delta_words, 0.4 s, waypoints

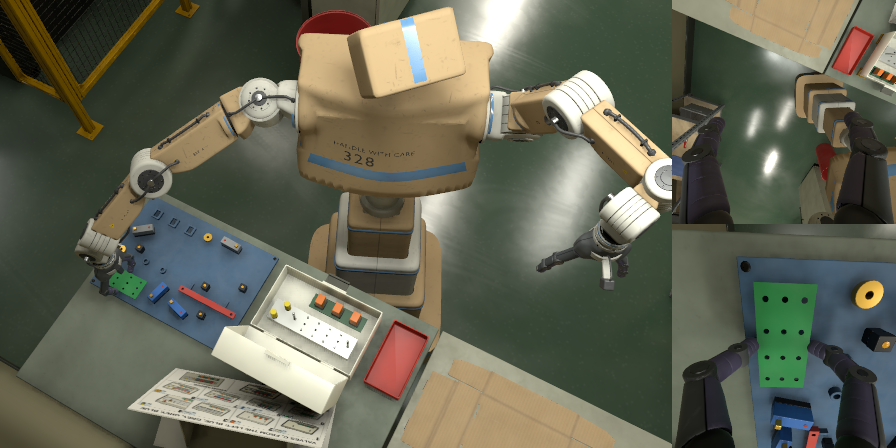R -599 1703 646, 0 100 0, 48 0 88, 52, tips 0 -35 145, 0 33 145. L 447 1201 471, 0 100 0, -100 0 8, 126, tips 0 75 146, 0 -74 147. Base. Camera 1718, -1 90 43, 100 1 0

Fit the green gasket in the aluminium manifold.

R right 4 up 11 near 1 tipaway 0 close 15t500512498i500484497 L right 0 tipaway 0
